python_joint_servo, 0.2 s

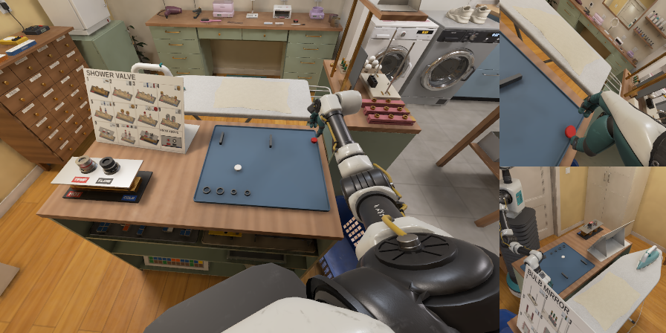R joints 34 39 63 31 -64 2, 551 -574 77, 0 1 -100, 95 -33 0, 45, tips 15 17 124, 24 77 125, 6 77 126, -10 40 66, -21 39 59. Torso joints 405. Base. Head -25 50. Camera 66 -39 642, 57 -27 -77, -42 -91 0
arm.servo_j([0.593, 0.679, 1.100, 0.542, -1.121, 0.042])
arm.gripper.move(0.045)
arm.move_thumb(0.015, 0.017, 0.124)
arm.move_index(0.024, 0.077, 0.125)
arm.move_middle(0.006, 0.077, 0.126)
arm.move_ring(-0.010, 0.040, 0.066)
arm.move_little(-0.021, 0.039, 0.059)
torso.move(0.405)
base.move(0.000, 0.000, 0.000)
head.move(-0.437, 0.873)

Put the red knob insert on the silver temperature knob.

arm.servo_j([0.591, 0.654, 1.045, 0.522, -1.069, 0.020])
head.move(-0.435, 0.873)
